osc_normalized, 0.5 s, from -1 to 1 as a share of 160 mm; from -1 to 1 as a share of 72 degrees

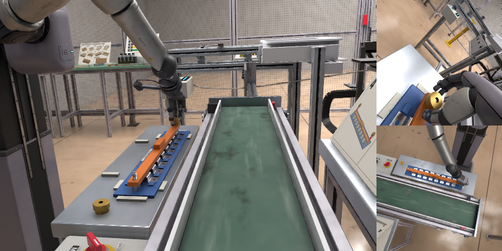R 451 4 888, 0 -1 -100, 13 99 -1, 36, tips 12 15 104, 20 63 105, 5 64 105, -8 34 55. Base. Camera 656 -964 1138, -16 95 -26, 99 15 -5

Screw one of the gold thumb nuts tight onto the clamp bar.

[0.001, 0.000, -0.002, 0.003, 0.001, 0.758, 0.10, 0.000, 0.000, 0.000, 0.000, 0.000, 0.000, 0.000, 0.000, 0.000, 0.000, 0.000, 0.000, 0.000, 0.000, 0.000]
